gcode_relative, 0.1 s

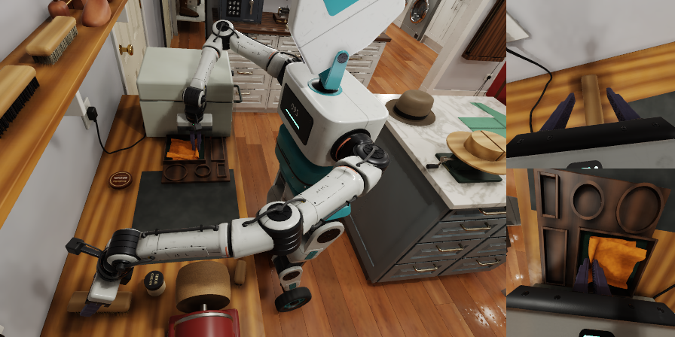R 406 -271 39, -2 -12 -99, 99 -16 0, 9. L 747 275 86, 46 -13 -88, -26 -96 0, 78. Base. Camera 529 623 830, -29 -65 -71, -95 30 11

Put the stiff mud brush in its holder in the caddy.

T1 G91 G1 X2.3 Y0.1 Z15.8 A0.0 B0.0 C-0.5 S28.4
T2 G91 G1 X1.0 Y-0.1 Z-11.0
